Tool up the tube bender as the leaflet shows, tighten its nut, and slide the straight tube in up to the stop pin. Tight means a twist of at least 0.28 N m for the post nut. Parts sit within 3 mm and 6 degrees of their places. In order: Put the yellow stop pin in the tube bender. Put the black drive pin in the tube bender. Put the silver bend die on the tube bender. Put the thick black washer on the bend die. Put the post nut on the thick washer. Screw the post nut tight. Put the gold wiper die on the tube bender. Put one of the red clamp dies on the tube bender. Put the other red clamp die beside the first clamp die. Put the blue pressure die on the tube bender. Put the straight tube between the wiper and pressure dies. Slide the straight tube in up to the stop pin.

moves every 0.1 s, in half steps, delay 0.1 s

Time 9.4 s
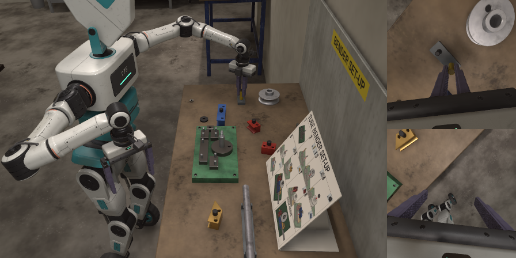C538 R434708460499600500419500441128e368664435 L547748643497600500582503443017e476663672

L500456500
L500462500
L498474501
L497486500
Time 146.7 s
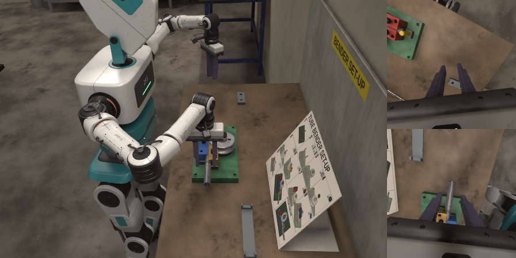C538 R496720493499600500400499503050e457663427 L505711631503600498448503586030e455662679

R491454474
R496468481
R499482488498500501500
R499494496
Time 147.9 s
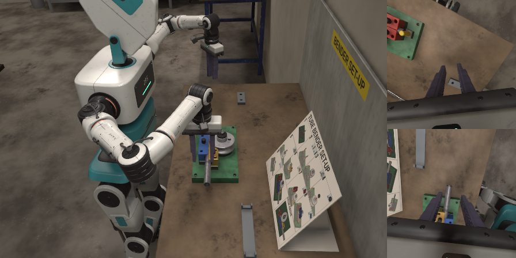C538 R494711487499600500400499503050e452659424 L505711631503600498448503586030e455662679

done
